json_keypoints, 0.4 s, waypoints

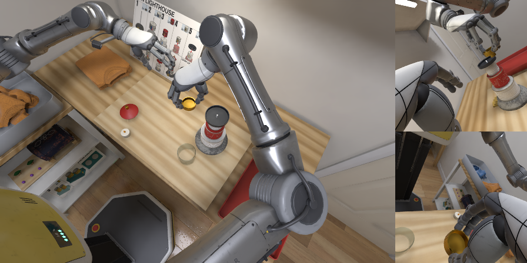R 577 -39 1073, 1 1 -100, -72 70 0, 37, tips 14 23 134, 26 76 135, 7 77 135, -11 47 60. L 647 157 1046, 14 -45 -88, -26 84 -47, 99, tips 9 7 133, 26 -109 135, 7 -109 135, -11 -43 71. Base. Camera 324 -247 1537, 36 24 -90, 60 -80 3
{"right": {"points": [575.9, -40.3, 1192.8, 597.2, -58.8, 1072.7, 556.2, -18.9, 1072.9], "thumb": [14.1, 23.5, 133.8], "index": [25.8, 76.5, 135.0], "middle": [6.9, 77.2, 134.9], "ring": [-10.9, 47.0, 60.0]}, "left": {"points": [630.2, 211.3, 1152.4, 631.3, 207.7, 1018.5, 662.1, 107.1, 1074.5], "thumb": [9.3, 6.6, 133.4], "index": [25.8, -108.9, 135.3], "middle": [6.8, -108.8, 135.0], "ring": [-10.7, -43.3, 70.9]}, "base": [0.0, 0.0, 0.000]}

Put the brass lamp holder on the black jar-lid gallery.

{"right": {"points": [622.1, -120.2, 1185.1, 638.6, -133.7, 1065.1, 605.2, -107.5, 1065.0], "thumb": [16.2, 52.5, 125.7], "index": [23.7, 61.5, 131.1], "middle": [6.2, 62.0, 129.9], "ring": [-10.9, 46.4, 60.2]}, "left": {"points": [630.5, 210.8, 1152.3, 631.6, 207.2, 1018.4, 662.4, 106.7, 1074.3], "thumb": [9.1, 6.6, 133.4], "index": [25.6, -108.4, 135.3], "middle": [6.7, -108.9, 135.0], "ring": [-10.8, -44.0, 70.6]}, "base": [-0.1, 0.0, 0.000]}
